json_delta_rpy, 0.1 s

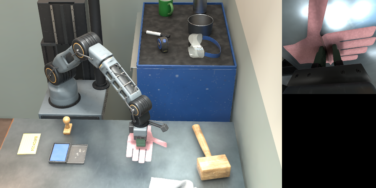R 405 396 814, 0 0 -100, 100 -2 0, 22. Camera 1802 490 2098, -80 -5 -59, -5 100 -2

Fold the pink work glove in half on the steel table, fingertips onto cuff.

{"arm": {"position": {"x": 0.2, "y": -0.6, "z": 0.0}, "rotation": {"roll": 0.1, "pitch": -0.3, "yaw": 0.0}, "grip": 0.20}}
